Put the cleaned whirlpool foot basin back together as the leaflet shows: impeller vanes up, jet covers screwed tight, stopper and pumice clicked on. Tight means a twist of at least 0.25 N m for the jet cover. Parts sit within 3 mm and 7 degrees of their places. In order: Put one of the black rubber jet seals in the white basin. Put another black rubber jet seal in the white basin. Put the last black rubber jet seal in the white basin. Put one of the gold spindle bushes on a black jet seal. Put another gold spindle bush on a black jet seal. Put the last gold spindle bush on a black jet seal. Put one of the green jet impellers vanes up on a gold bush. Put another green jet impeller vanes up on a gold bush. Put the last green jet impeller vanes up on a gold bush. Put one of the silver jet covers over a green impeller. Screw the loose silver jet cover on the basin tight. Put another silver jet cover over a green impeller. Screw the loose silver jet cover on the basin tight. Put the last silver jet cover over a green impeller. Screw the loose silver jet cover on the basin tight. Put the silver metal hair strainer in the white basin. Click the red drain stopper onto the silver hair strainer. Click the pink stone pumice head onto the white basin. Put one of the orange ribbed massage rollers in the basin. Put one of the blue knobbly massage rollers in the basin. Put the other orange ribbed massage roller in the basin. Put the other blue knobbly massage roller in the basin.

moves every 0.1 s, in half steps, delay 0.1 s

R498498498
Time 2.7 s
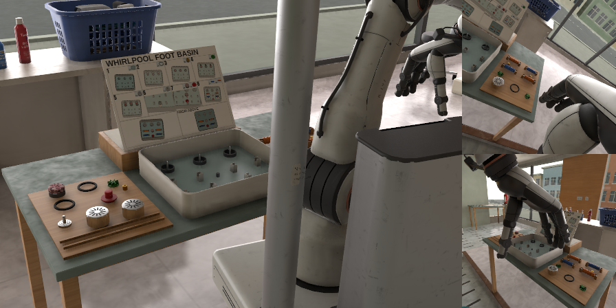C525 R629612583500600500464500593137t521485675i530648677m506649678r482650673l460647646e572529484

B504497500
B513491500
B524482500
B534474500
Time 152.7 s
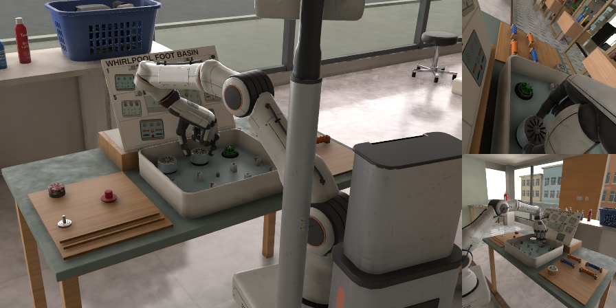C525 R477675634503600501600497499032t522530677i522602678m509564589r486561579l469559572e511601553

R502500500498508500500
hold
hold
R504496500t502510498i501490498
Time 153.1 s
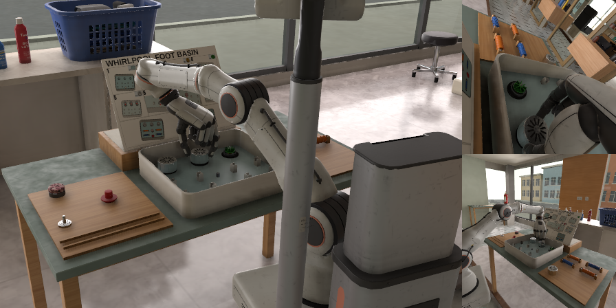C525 R477675634503600501599497486031t521531677i522603678m509564589r486561579l469559572e510606556

R504494500498496500500t500502500i500498500
R504488500498472500500t500499500i500501500
R504484498500446500500t500499500i500502500
R502480496502434500500t500499500i500502500
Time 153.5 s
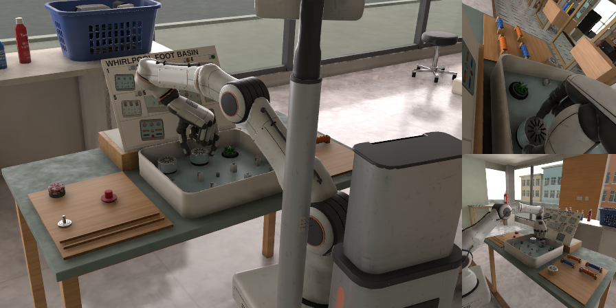C525 R478675635504600500600496495034t521528677i521604678m509564589r486561579l469559572e511603554

R500482496500426500500t499499500i500503500
R502482496500420502500t499496500i500504500m500499505r500498503l501498503
R502484496502416502500t500497500m500499508r500496505l500498505
R502488496502414502500m500499508r500497509l501496506
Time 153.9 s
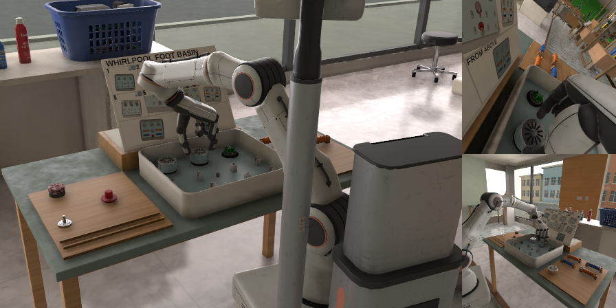C525 R478671635503600501588497548039t521526677i521607678m509563590r486561580l469558573e519587541

R502494496500414502500m500500509r500500506l501499507
R504496496500414502500m500500508r500500504
R504496496502416502500r500500503l500501504
R502496496502424504500m500500503r500500503
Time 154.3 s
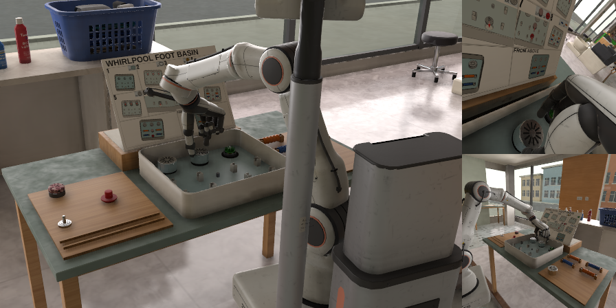C525 R478671635502600502539497592041t522524677i521609678m509562603r486558589l470556581e534576528

R504496498502440504500r500500503l500500502
R504496498500450504500r500500503
R504498498500450504500r500499502l501499501
R504498500500452502500
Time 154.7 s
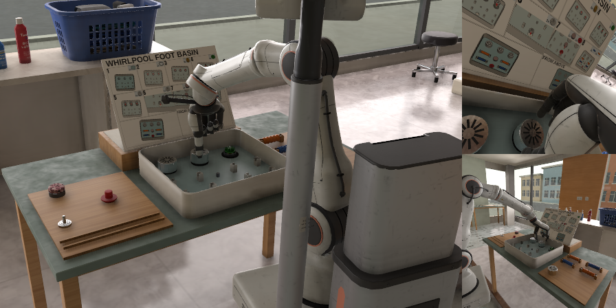C525 R478670634501600503491497600041t522524677i521609678m509562605r486558593l469556584e543572522

R504496500500460502500
R504496500500464504500
R504496500500466504500
R504498500500464502500
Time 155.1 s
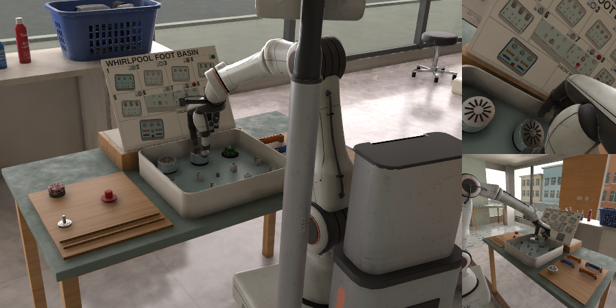C525 R478670634499600503459497591041t522524677i521609678m509562605r486557594l470555585e546571521

R502498500500464502500
R502500500498464502500
R502502500498462502500
R502504500500460502500
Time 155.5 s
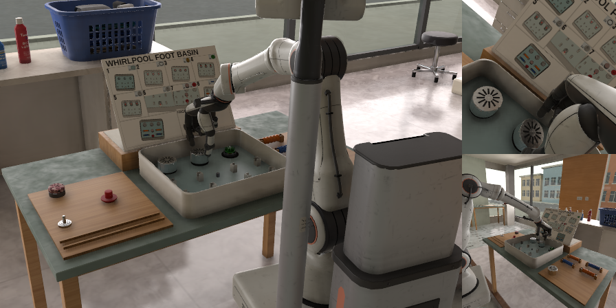C525 R478671634499600502433497574041t522524677i521609678m509562605r486557594l470555585e547572525

R500504500500458502500
R500504500498458502500
R502506500498452502500
R502508500498442502500
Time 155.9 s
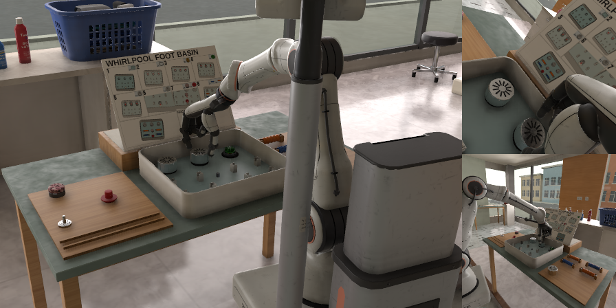C525 R478672635498600502415497553041t522524677i521609678m509562605r486557594l470555585e546574529

R500510500498434502500
R500510500498448502500t500506500i500495500
R502506500496474502500
R502502498t500506500i500495500
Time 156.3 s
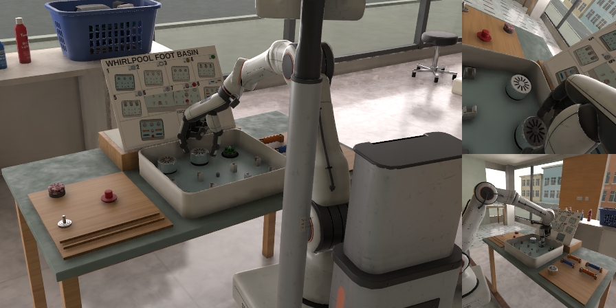C525 R478675635497600501401497511036t522527677i522606678m509562605r486557594l470555585e544579542

Rt500501500i500495500
R500502498500518500500t500506499i500494499m500500499r500500499l500500499
R502502500500548500500t501513498i501488498m500499495r500500496l500501497
R502498498500568502500t502519496i502484496r500500496l501501496
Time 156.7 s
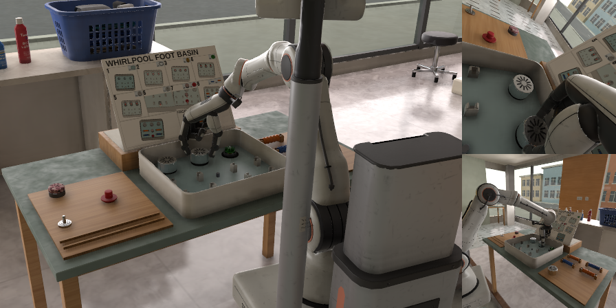C525 R478675635497600500401497515033t521529677i521603678m509562605r486557594l470555584e544579542

R502498498502564502500i502484497m500500495r500500496l501501496
R500498498502550500500t502518497i502483497m500500495r500500496l501501496
R500496498502542498500r500500496
R500496498504538498500m500500496r500501496l500501497
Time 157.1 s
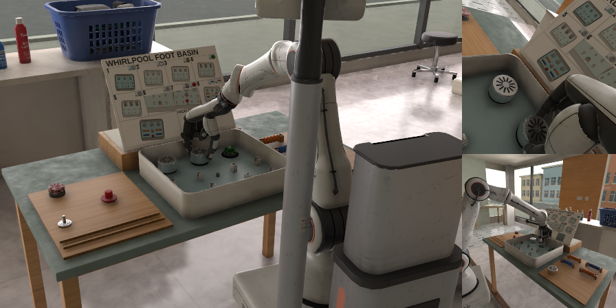C525 R478676635497600500418497557030t521531676i522603678m509562598r486557588l470557579e546574531

R500498498504538500500m500500496r500501496l500501497
R500498498502538500500
R500498498502536500500m500501496r499501496l500501497
R500498498502534500500
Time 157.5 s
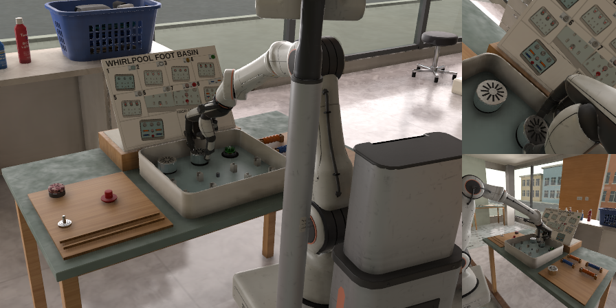C525 R478675634497600502438497578030t521531677i522602678m509562593r486558583l470558575e546572525

R500498498502532498500
R500498498502532498500m500502498r500502499l500501499
R500498498502532498500
R500498498500534500500
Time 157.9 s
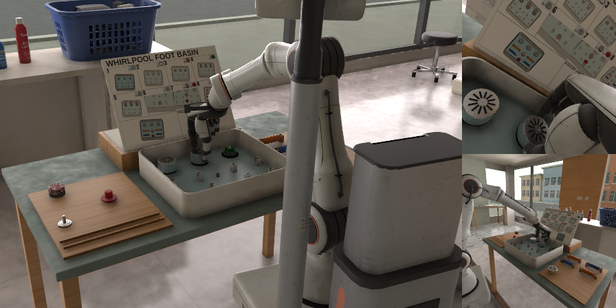C525 R478675634498600502459497591031t521531677i522603678m509563590r486559580l469559573e545572522

R500498500500540500500t503517497i501484497r499502499
R500498500502546498500
R500498500502548498500
R500498500502548498500
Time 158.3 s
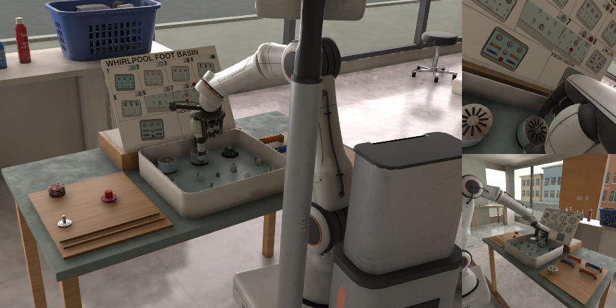C525 R478675634498600503493497600032t521531677i521603678m509564589r485561579l469560572e542572523

R500498500500562498500
R500498500500580498500t503516497i502485497
R500498500500588496500
R500498500500588496500
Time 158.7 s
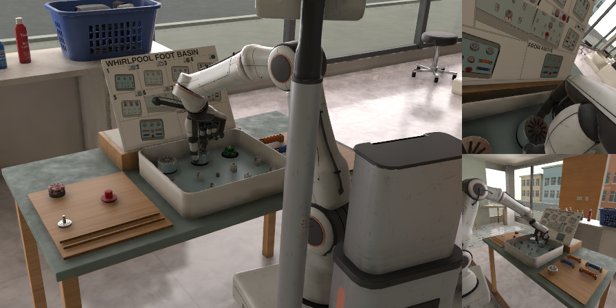C525 R478675634499600503536497593032t522531677i521602678m509564589r485561579l469560572e535575527

R500498502500586496500t502517497
R502498502498586498500
R502498502498584498500
R502498500498578498500
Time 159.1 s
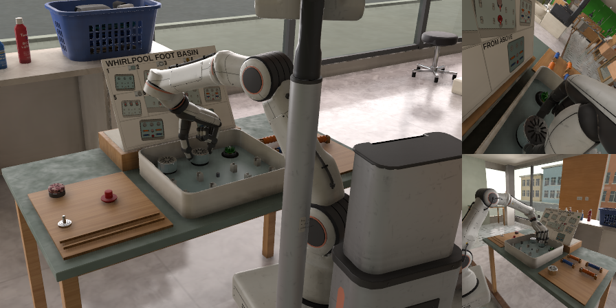C525 R478675634502600503586497551032t521530677i522602678m509564589r485561579l469560572e520586540

R502498500498570498500
R504498500498564498500
R502498500498554500500
R502498500498528500500
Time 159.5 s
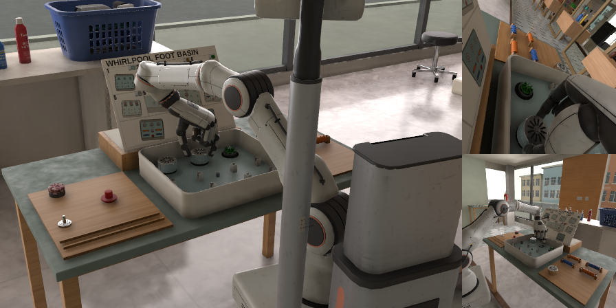C525 R478676634503600501600497498032t521530677i522602678m509564589r485561579l469560572e511601553

hold
hold
hold
hold
